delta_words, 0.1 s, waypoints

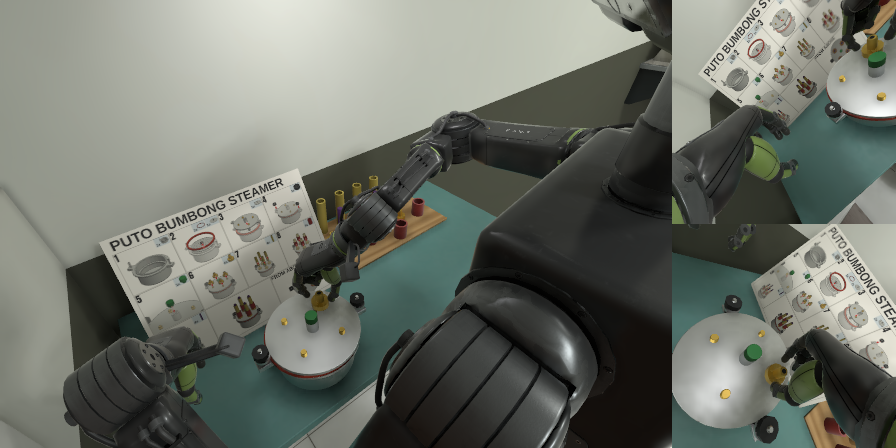R -65 530 446, 0 100 0, -97 0 22, 21, tips 15 22 124, 15 73 125, 6 44 74, -10 40 66, -21 39 59. L -246 498 260, 0 100 0, 35 0 -94, 41, tips 15 -19 124, 23 -75 125, 6 -75 125, -10 -40 66, -22 -39 60. Base. Camera 1470, -4 62 78, 100 6 0

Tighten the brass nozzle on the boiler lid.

R left 1 ccw 15 close 1t499500500i500500500m500500499r500500499l500500499 L right 0 ccw 1 close 1t500500500i500501500m500500500r500500499l500500500 B500501500
